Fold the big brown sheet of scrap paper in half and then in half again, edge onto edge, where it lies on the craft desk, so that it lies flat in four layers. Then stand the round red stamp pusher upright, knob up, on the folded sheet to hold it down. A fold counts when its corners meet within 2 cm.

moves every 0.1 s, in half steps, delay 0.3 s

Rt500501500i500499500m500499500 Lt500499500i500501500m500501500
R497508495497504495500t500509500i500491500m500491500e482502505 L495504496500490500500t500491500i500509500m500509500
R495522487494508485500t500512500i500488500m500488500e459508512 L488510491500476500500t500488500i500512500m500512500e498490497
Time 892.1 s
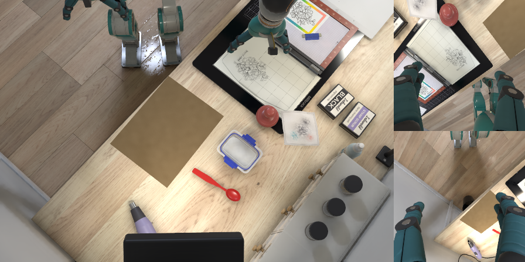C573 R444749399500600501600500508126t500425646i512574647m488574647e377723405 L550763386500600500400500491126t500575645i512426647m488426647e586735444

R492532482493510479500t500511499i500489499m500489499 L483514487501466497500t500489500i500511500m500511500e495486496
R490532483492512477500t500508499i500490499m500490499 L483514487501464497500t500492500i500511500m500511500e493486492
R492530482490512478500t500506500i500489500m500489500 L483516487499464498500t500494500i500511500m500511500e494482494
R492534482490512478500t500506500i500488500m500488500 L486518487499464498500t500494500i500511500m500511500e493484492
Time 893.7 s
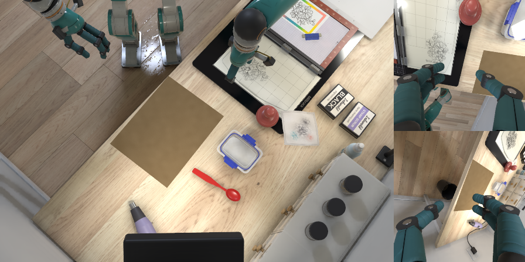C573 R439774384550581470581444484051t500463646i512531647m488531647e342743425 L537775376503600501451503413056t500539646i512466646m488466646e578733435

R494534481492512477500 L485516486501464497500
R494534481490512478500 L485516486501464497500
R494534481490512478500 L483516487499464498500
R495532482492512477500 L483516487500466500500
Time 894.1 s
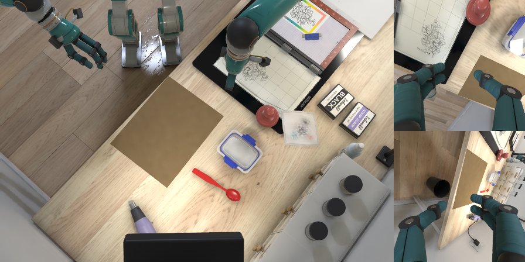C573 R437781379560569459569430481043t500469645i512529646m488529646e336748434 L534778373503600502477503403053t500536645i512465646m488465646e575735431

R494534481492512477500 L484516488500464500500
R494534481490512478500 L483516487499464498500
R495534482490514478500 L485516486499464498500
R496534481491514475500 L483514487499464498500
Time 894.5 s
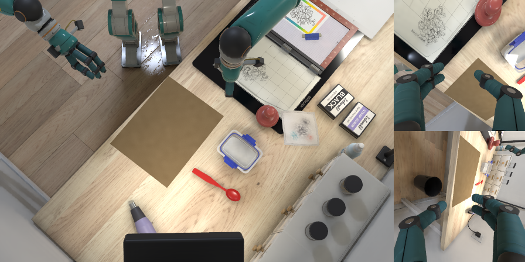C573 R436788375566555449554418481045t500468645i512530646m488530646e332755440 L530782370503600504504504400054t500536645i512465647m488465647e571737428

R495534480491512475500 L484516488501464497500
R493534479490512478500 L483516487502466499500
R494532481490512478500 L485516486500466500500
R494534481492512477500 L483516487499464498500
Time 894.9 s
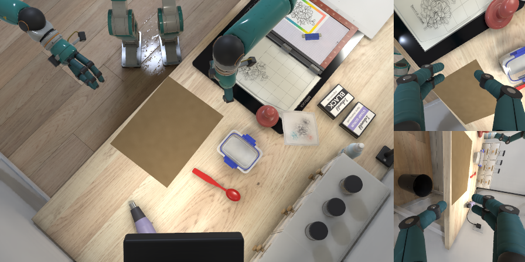C573 R435796370569539439536409483045t500468645i512530646m488530646e332770447 L527785367504600504532503405054t500536645i512465647m488465647e567738425

R494534481492514477500 L484516488499464498500
R495534480490514478500 L483514487499464498500
R497526486493510483500 L490510490500474500500
L495504496500490500500
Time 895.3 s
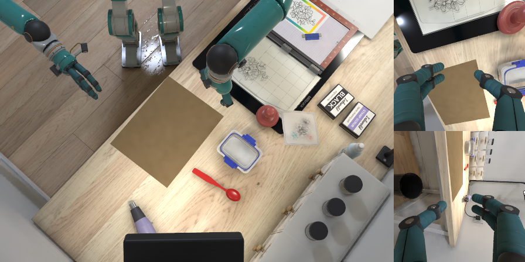C573 R433803366568523431519403486045t500468645i512530646m488530646e337787455 L523789364503600506557503418054t500536645i512465647m488465647e563740422

hold
R500500500
hold
L499518498
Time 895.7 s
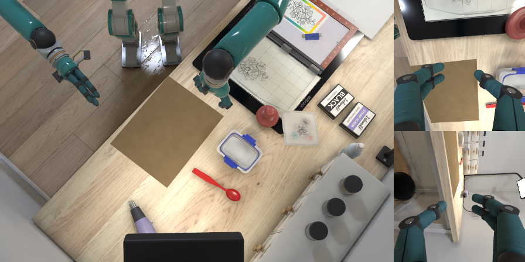C573 R433807363566514426509401490045t500468645i512530646m488530646e344798462 L521791362503600506569503427054t500536645i512465647m488465647e561742420

L500546496
L502562495
L502564495
L500558496
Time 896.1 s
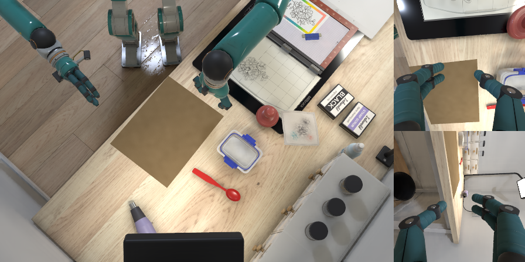C573 R433807364566514426509401489045t500468645i512530646m488530646e344799462 L521794362503600506568503427054t500536645i512465647m488465647e560742420

L499546498
L499532498
L500526500
L500518500
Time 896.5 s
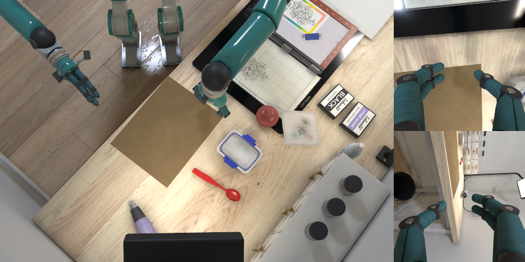C573 R433807363566514426509401489045t500468645i512530646m488530646e344799462 L521807361503600506568503427054t500536645i512465647m488465647e560749420

hold
hold
R501502497 Lt500501501
R508510491 L498506501501504502500
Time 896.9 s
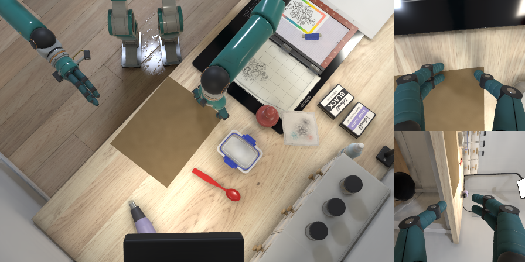C573 R433807364566514426509401489045t500468645i512530646m488530646e344798462 L521811360503600506569502427054t500536645i512465647m488465647e559751420

R514518485 L498506501501510502500t500502501
R517522481 L496508500503514501500
R516522479 L494508501503516501500
R516522479 L493508499501516502500
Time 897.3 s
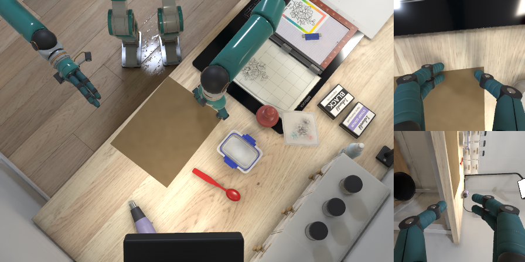C573 R434809362566514426509401489045t500468645i512530646m488530646e345799461 L521811361503600505567502426054t500536645i512465647m488464647e559751420

R518520478 L493508499501516502500
R521514477 L492506502503514501500
R521504472 L492506502504512502500
R523500471
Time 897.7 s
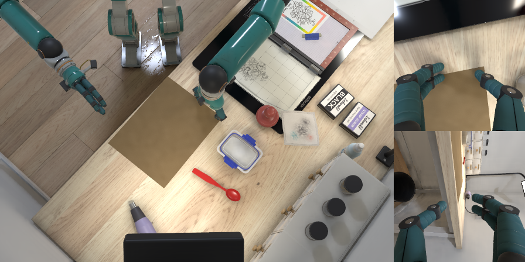C573 R438813358566514426509401490045t500468645i512530646m488530646e349802457 L520811360504600504559501419055t500537646i512465647m488465646e559751420

R525500472 L497508499501504502500t500499500
R525500472 L498508501
R522500474
R513500483 Lt500499500
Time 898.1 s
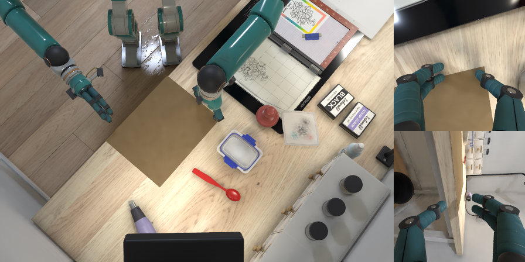C573 R443815352566514426509401490045t500468645i512530646m488530646e354803452 L520811360504600504554501416056t500538646i512465647m488464647e559751420

hold
Lt500498500
hold
L498504501
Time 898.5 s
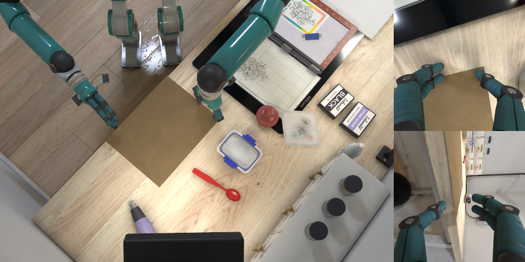C573 R447815348566514426509401489045t500468645i512530646m488530646e358803447 L520811360504600504553501415056t500538645i512465647m488465646e559751420

L498496501
L497486499503498501500
L498484497499488498500
L497490495496480498500
L497502495496482498500t500501500
L497510495499488498500
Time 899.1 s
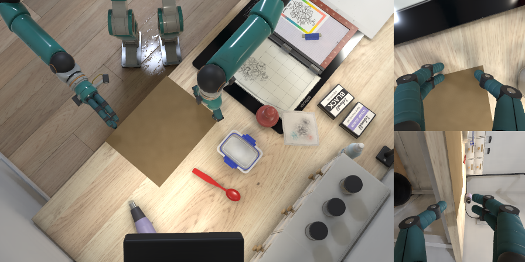C573 R447815348566514426509401489045t500468645i512530646m488530646e359803447 L519809360504600505555502416055t500536645i512465647m488464647e558751419

L499518498499494498500
L500520500
hold
L500512500
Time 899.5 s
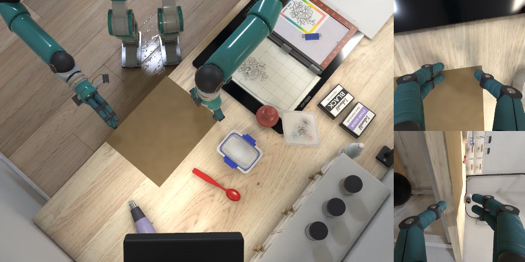C573 R447815348566514426509401489045t500468645i512530646m488530646e359803447 L519811359506600503564499423055t500537645i512465647m488464647e557751419

hold
hold
L503510501499502498500m500499502
L503508501499506498500
R501502502 L504508502501510497500
